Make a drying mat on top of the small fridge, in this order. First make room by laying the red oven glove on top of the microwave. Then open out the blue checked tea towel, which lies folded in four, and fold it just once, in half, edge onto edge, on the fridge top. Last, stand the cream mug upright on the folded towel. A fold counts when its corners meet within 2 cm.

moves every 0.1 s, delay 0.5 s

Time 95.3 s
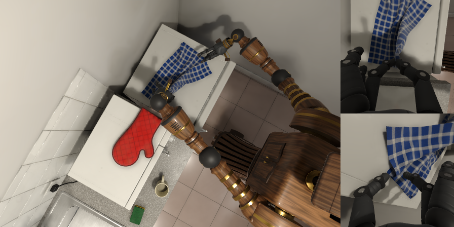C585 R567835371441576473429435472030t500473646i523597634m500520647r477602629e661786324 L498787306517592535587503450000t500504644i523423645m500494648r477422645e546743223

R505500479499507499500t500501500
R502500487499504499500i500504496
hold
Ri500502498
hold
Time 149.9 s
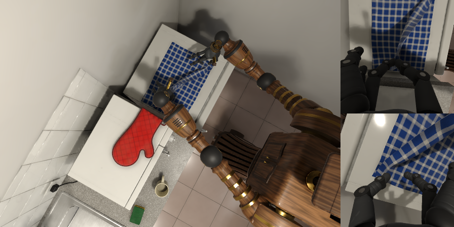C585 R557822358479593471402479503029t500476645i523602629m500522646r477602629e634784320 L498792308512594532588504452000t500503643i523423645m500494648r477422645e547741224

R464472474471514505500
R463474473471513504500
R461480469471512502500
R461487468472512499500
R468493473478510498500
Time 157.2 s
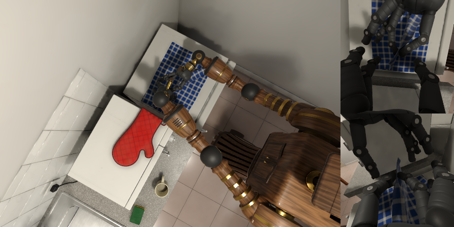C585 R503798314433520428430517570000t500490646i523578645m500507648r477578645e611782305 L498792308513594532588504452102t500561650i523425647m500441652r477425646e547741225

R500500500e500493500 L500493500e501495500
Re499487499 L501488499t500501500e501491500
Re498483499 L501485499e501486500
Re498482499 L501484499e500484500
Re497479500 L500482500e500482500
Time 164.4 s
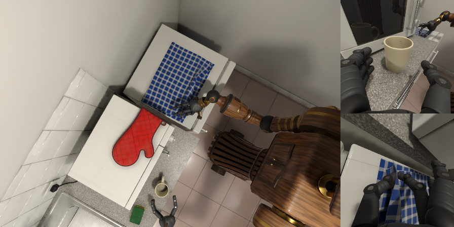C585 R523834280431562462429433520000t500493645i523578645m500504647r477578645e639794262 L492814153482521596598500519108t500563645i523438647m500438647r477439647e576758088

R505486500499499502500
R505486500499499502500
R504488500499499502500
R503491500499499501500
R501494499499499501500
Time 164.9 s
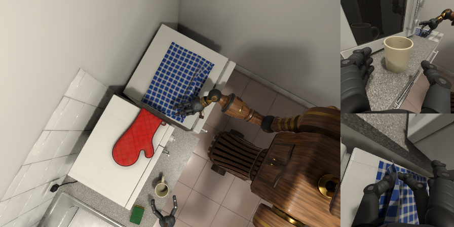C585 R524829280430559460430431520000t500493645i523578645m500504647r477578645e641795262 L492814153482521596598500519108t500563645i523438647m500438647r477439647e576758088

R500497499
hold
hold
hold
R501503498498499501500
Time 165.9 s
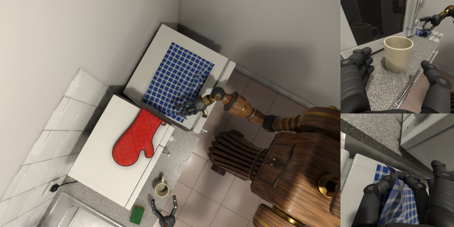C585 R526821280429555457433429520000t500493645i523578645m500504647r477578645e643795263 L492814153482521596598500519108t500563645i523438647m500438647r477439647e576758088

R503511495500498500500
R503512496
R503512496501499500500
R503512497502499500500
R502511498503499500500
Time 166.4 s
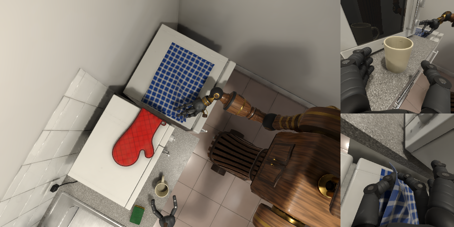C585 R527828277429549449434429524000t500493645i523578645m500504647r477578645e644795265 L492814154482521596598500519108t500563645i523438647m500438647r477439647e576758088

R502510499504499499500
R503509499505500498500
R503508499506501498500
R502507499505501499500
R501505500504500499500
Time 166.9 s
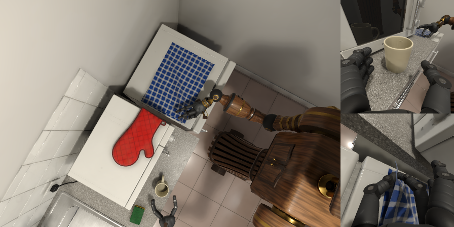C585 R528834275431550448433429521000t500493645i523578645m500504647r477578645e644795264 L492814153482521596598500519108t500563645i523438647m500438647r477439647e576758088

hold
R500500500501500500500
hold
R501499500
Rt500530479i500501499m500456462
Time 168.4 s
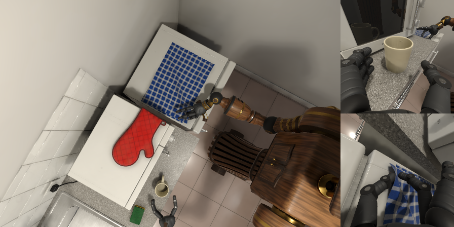C585 R530840274432557454431429514008t500487644i523596635m500512646r477597634e645795261 L492814153482521596598500519108t500563645i523438647m500438647r477439647e576758088

Rt500501500
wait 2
R504500500
R508499499
R512499499
R513498500
R511491502500501500500
R509485504500502499500
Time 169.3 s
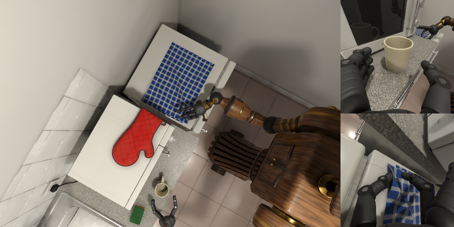C585 R530840274432557454431429514016t500482645i523602629m500516646r477602629e644795261 L492814153482521596598500519108t500563645i523438647m500438647r477439647e576758088

R506481505500503498500
R500479505499505498500
R485481509499509497500
R470486515499512495500
R462490518499512495500
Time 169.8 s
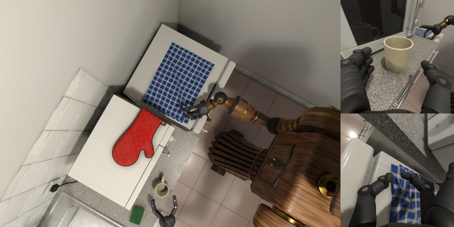C585 R536837275432558455431429515016t500482645i523602629m500516646r477602629e650796260 L492814153482521596598500519108t500563645i523438647m500438647r477439647e576758088

R460494519500511496500
R460497518499511496500
R462499516499513496500
R465499513499513496500
R477500508499508497500
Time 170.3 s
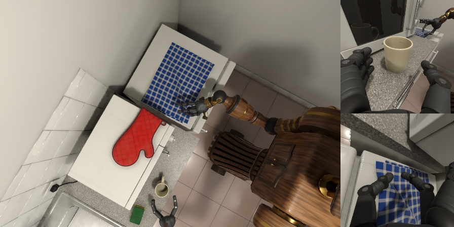C585 R526827282429562466429435528016t500483645i523602629m500516646r477602629e642795260 L492814153482521596598500519108t500563645i523438647m500438647r477439647e576758088

R492500503500503499500
hold
hold
hold
R496502504499500500500
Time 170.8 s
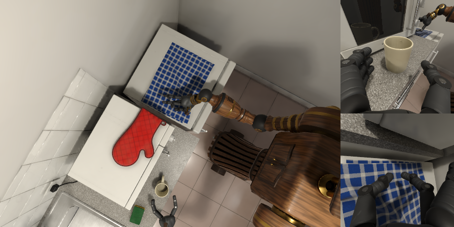C585 R507827290428566479432441543016t500483645i523602629m500516646r477602629e627790263 L492814153482521596598500519108t500563645i523438647m500438647r477439647e576758088

R490505509497501500500
R486507512496502500500
R485510512496502500500
R485511509497502500500
R487510505498502500500
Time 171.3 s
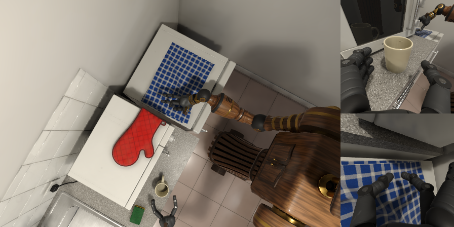C585 R506827291428567480433441544016t500483645i523602629m500516646r477602629e624789265 L492814153482521596598500519108t500563645i523438647m500438647r477439647e576758088

R488510502498502499500
R488511500499502499500
R488511499499502499500
R489511498499503499500
R492509497499502499500
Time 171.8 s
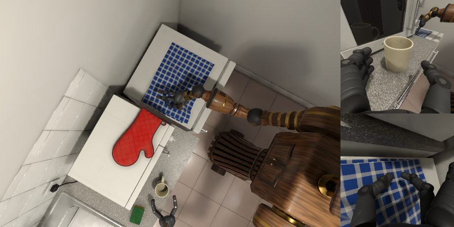C585 R498833296428565478434444551016t500483645i523602629m500516646r477602629e617784272 L492814154482521596598500519108t500563645i523438647m500438647r477439647e576758088

R495506497500501499500
R497502499
hold
hold
hold
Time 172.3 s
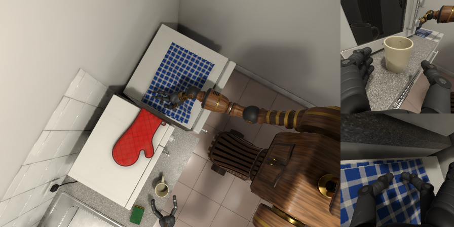C585 R492838296428566479435447554016t500483645i523602629m500516646r477602629e611780274 L492814154482521596598500519108t500563645i523438647m500438647r477439647e576758088

hold
R500501500
R500503500
R500503500
R500503500
R501503500
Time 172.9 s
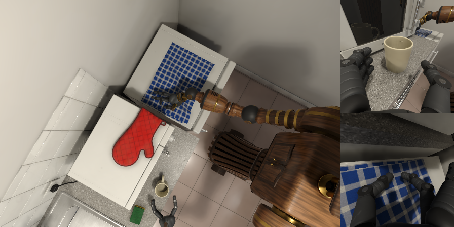C585 R491840295428567480435447555016t500483645i523602629m500516646r477602629e609779275 L492814153482521596598500519108t500563645i523438647m500438647r477439647e576758088

R501504500
R500499500
hold
Rt500498501
R500500500
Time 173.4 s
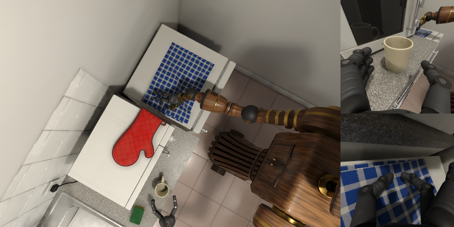C585 R491841295428567480435447555014t500484644i523602629m500516646r477602629e608778275 L492814153482521596598500519108t500563645i523438647m500438647r477439647e576758088

hold
hold
R500500501
R498501502t500498501
R496501503499500500500
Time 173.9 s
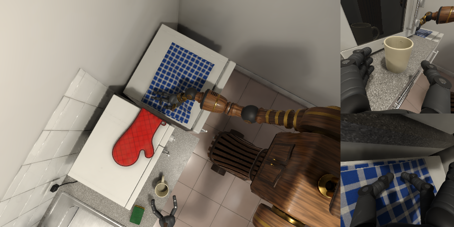C585 R491841295428567480435447555015t500484645i523602629m500516646r477602629e609779275 L492814154482521596598500519108t500563645i523438647m500438647r477439647e576758088

R494501503
R493502504
R493502504
R493502503
R494502503t500497501
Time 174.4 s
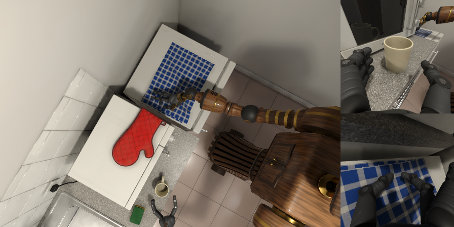C585 R490841296428567480435447555015t500484645i523602629m500516646r477602629e608778275 L492814153482521596598500519108t500563645i523438647m500438647r477439647e576758088

R495502503
R495502503
R496502502t500496501
hold
hold
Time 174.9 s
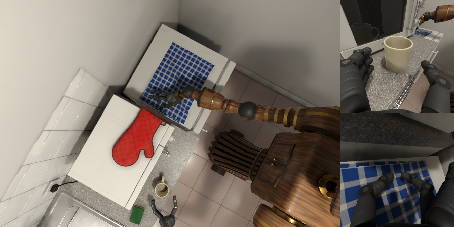C585 R486841297428566479435448555014t500484645i523602629m500516646r477602629e603773279 L492814153482521596598500519108t500563645i523438647m500438647r477439647e576758088

Rt500495501
hold
R501502499
R503503498501500499500
R505503497t500495502
R508503497
R509503496
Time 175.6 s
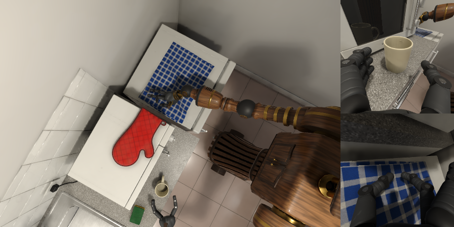C585 R485841299428566479435447555015t500483644i523602629m500516646r477602629e600769281 L492814153482521596598500519108t500563645i523438647m500438647r477439647e576758088

R509503496
R509503496
R509503496t500493502
R507503496
Rt500493503
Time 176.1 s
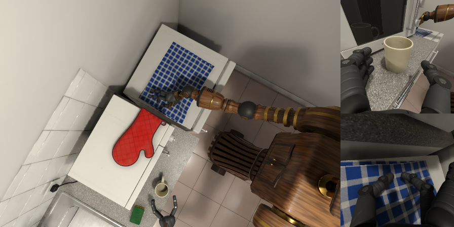C585 R487841298429567480435447555014t500484644i523602629m500516646r477602629e603773279 L492814153482521596598500519108t500563645i523438647m500438647r477439647e576758088

hold
Rt500492503
hold
hold
R502500499t500484501m500507500
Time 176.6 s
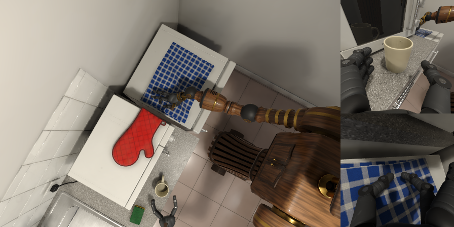C585 R490841297429567480435447555014t500484644i523602629m500516646r477602629e607777276 L492814153482521596598500519108t500563645i523438647m500438647r477439647e576758088

R504495499t500473500m500515500
R504490500499499499500t500471499m500515500
R506487500498498499500t500474498m500511500
R512485500496495497500t500482498
R519484499494492495500t500502500
R524487497493490493500t500511501
R526492493492489491500t500513501
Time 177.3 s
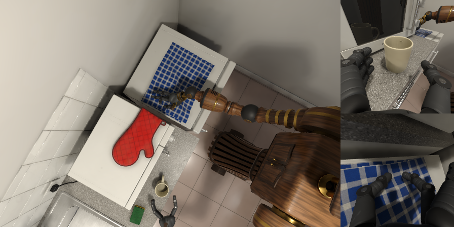C585 R491840297429567480435447555027t500476646i523602629m500521647r477602629e609778276 L492814153482521596598500519108t500563645i523438647m500438647r477439647e576758088

R527495489493488489500
R528497487494489488500t500505500
R527500483495490488500
R527504479497490487500
R525507475498491487500
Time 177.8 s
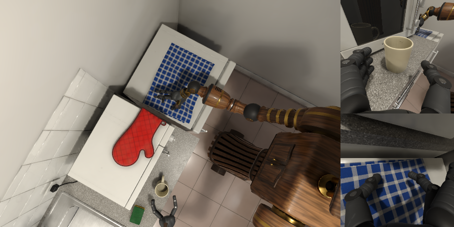C585 R499832296437570466425457551057t500457645i523602629m500532647r477602629e612781278 L492814153482521596598500519108t500563645i523438647m500438647r477439647e576758088

R522508475499493488500
R517508479500494491500
R511506485500496494500
R505503492500498496500
hold
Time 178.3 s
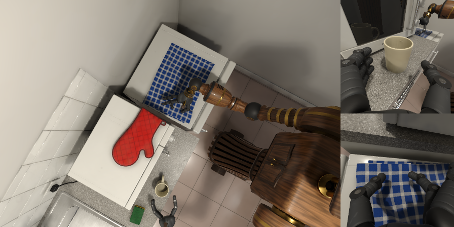C585 R516832285465578448408483536049t500466645i523602629m500532647r477602629e613781277 L492814153482521596598500519108t500563645i523438647m500438647r477439647e576758088

R500500500
hold
hold
hold
R505503493500499501500
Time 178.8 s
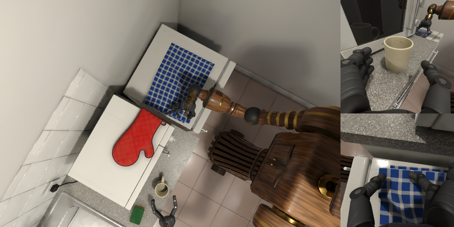C585 R523836277479581445405495529048t500466645i523602629m500532647r477602629e613782273 L492814153482521596598500519108t500563645i523438647m500438647r477439647e576758088

R508508488500498502500
R507511489500499502500
R504511494
R502508498
hold
hold
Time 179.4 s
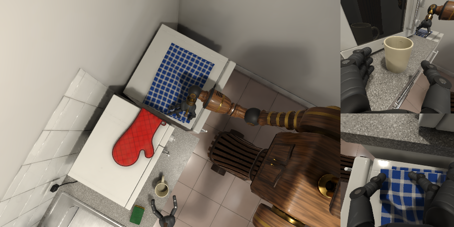C585 R525838274479581445404494528048t500466645i523602629m500532647r477602629e615783270 L492814154482521596598500519108t500563645i523438647m500438647r477439647e576758088

hold
hold
R500501500
R500502500
R500503500
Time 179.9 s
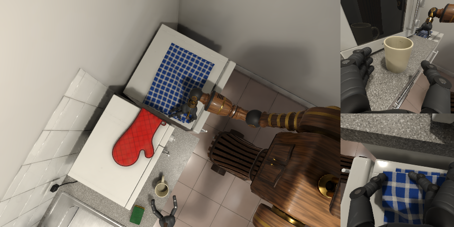C585 R526841273479581445404494528048t500466645i523602629m500532647r477602629e616784269 L492814154482521596598500519108t500563645i523438647m500438647r477439647e576758088

R500503500
R500503500
R500504500
R500506500t500501500
R500500500
hold
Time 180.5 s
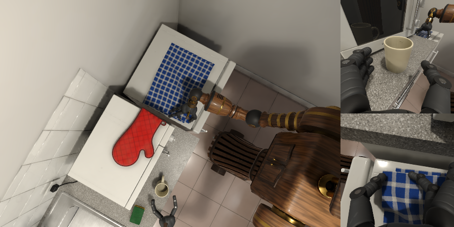C585 R526842272479581445404494528048t500466645i523602629m500532647r477602629e616784269 L492814153482521596598500519108t500563645i523438647m500438647r477439647e576758088

hold
hold
hold
hold
Rt500507500m500493500
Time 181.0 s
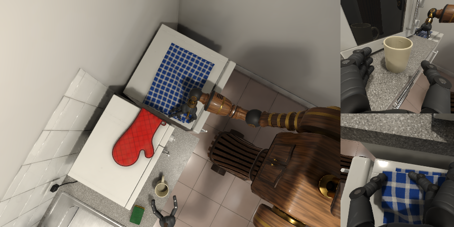C585 R526842273479581445404494528048t500466645i523602629m500532647r477602629e615784270 L492814153482521596598500519108t500563645i523438647m500438647r477439647e576758088

R499500500500501500500t500502500m500497500
R497500500500502500500t500512497i500497503m500482495r500498502
R497500500500502500500t500524492i500494505m500466486r500496504
R497500501500502500500t500534485m500454474r500494505
R497500501500503501500t500529487i500494505m500465480r500494505
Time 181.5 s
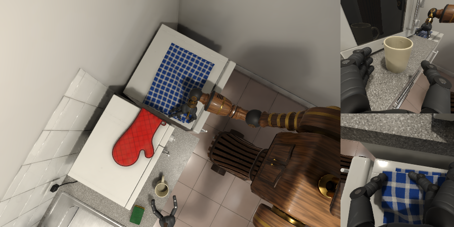C585 R526842272479581445404494528047t500467645i523602629m500532647r477602629e616784270 L492814153482521596598500519108t500563645i523438647m500438647r477439647e576758088

R498500500t500490505i500505496m500521511r500503497
R498501500500502500500
R497501500500502500500t500489505
hold
Rt500495502
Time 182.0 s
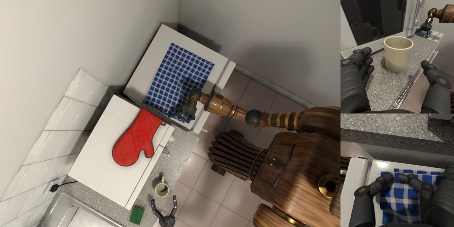C585 R524842273477581446405494531000t500486640i523598633m500500636r477599632e615784270 L492814153482521596598500519108t500563645i523438647m500438647r477439647e576758088

Rt500495502
Rt500495502
hold
Rt500495501
hold
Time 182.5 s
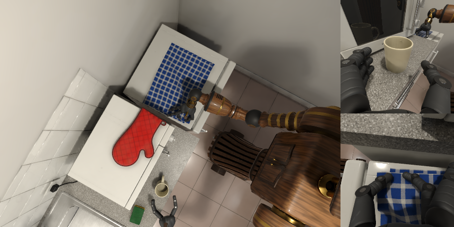C585 R523843273475581446406493534022t500480644i523602630m500520646r477602629e615784270 L492814153482521596598500519108t500563645i523438647m500438647r477439647e576758088

R502500500t500499500m500499500
R502496500t500507498i500499501m500489496r500498502
R503494499501501501500t500519493i500497503m500474489r500496503
R507495499501502504500t500502500i500500499m500499500r500501500
R512497498501502507500t500504499i500500499m500497500r500501500
R514499499502502508500t500495503i500502498m500512506r500503498
R514499499502502508500i500502498m500506503
R513499499501502507500
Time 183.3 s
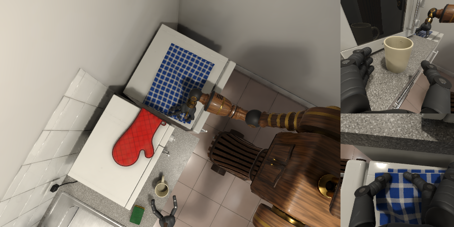C585 R523842273475581446406493534024t500477645i523602630m500519646r477602629e616784269 L492814153482521596598500519108t500563645i523438647m500438647r477439647e576758088

R510499499501501506500
R505500499
hold
hold
hold
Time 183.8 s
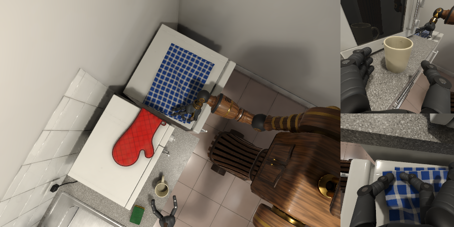C585 R529840272463579450409481537013t500483644i523602629m500514646r477603629e627790263 L492814153482521596598500519108t500563645i523438647m500438647r477439647e576758088

hold
R501501500
R501502500
R500503500
R500503500
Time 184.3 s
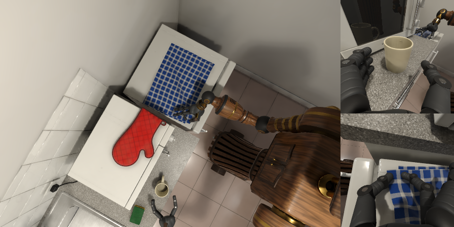C585 R531840272459577451411476538016t500482645i523602629m500516647r477603629e632792261 L492814153482521596598500519108t500563645i523438647m500438647r477439647e576758088

R500503500
R501503500
R501503500
R500500500
hold
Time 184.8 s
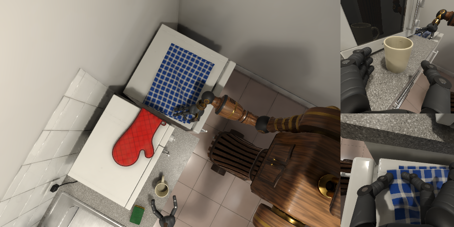C585 R531841272459577451411476538016t500482645i523602629m500516647r477603629e632792262 L492814153482521596598500519108t500563645i523438647m500438647r477439647e576758088

Rt500498501
R500499500
hold
hold
R500500500
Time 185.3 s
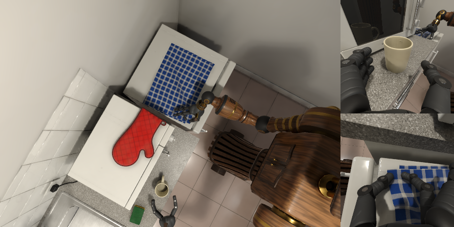C585 R531842272459577451410476538015t500483644i523602629m500516647r477603629e632792262 L492814153482521596598500519108t500563645i523438647m500438647r477439647e576758088

R498501501499500500500
R496502501498500501500
R494502501
R494502501499501501500
R493502501498501501500
R493501501498500501500
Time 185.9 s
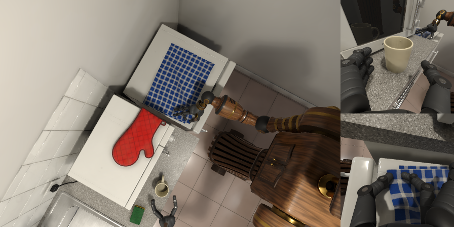C585 R531842272459577451411477538016t500482645i523602629m500516647r477603629e631792262 L492814153482521596598500519108t500563645i523438647m500438647r477439647e576758088

R493501501
R494501501499500500500
R495501501499500501500
R496501500499500501500
hold
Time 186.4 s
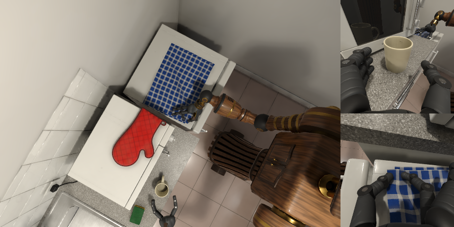C585 R528842273457574449411476539016t500482645i523602629m500516647r477603629e630791264 L492814153482521596598500519108t500563645i523438647m500438647r477439647e576758088

hold
R500498500
R500495500
R501491500
R502488500
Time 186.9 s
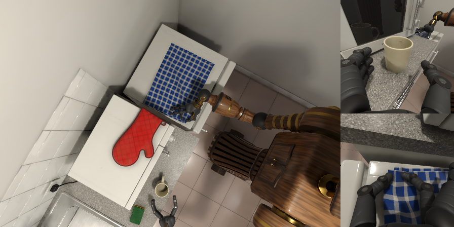C585 R525842273457573447411476539016t500482645i523602629m500516647r477603629e627790266 L492814153482521596598500519108t500563645i523438647m500438647r477439647e576758088

R501486501t500501500
R501487502
R500491502
hold
hold
